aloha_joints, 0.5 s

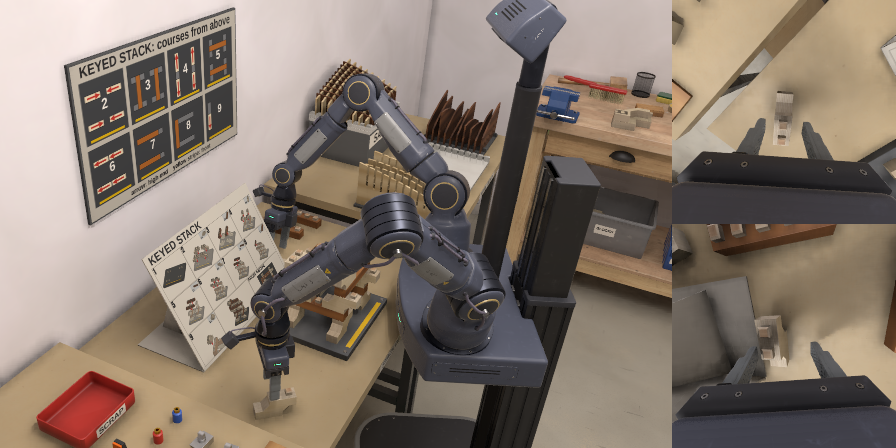R joints 16 45 -5 94 -3 34 8, 507 -291 47, 11 22 -97, -42 -88 -24, 75. L joints 20 38 11 102 -40 44 37, 463 286 83, 0 0 -100, 31 -95 0, 52. Torso joints 535. Base. Camera 370 1317 1105, -2 -86 -52, -100 -2 6
[0.343, 0.663, 0.197, 1.781, -0.699, 0.765, 0.650, 0.47, 0.272, 0.778, -0.081, 1.633, -0.053, 0.589, 0.140, 0.68, 0.535, 0.000, 0.000, 0.000]

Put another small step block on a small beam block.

[0.343, 0.663, 0.197, 1.781, -0.699, 0.765, 0.650, 0.47, 0.275, 0.811, -0.081, 1.624, -0.052, 0.565, 0.139, 0.68, 0.535, 0.000, 0.000, 0.001]
